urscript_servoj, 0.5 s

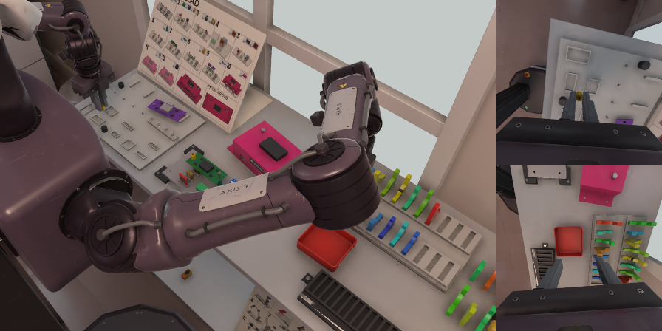R joints 127 44 -136 92 -70 25 -146, 524 -308 204, 0 0 -100, 99 13 0, 60. L joints 103 83 -121 108 -72 -4 31, 378 419 64, 0 0 -100, 99 13 0, 11. Torso joints 816. Base. Camera -72 -594 1038, 46 44 -77, 69 -73 0
servoj([2.2131, 0.7675, -2.3759, 1.6076, -1.2212, 0.4339, -2.5403]) # right
rq_move(115) # right
servoj([1.8010, 1.4511, -2.1205, 1.8900, -1.2537, -0.0749, 0.5473]) # left
rq_move(229) # left
set_torso([0.816])
set_base([0.000, 0.000, 0.0000])

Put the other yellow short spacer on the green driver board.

servoj([2.2179, 0.7692, -2.3754, 1.6103, -1.2247, 0.4354, -2.5407]) # right
servoj([1.7391, 1.0914, -2.0143, 2.0496, -1.2674, -0.0669, 1.0172]) # left
rq_move(255) # left
set_torso([0.815])
set_base([0.000, 0.000, 0.0002])
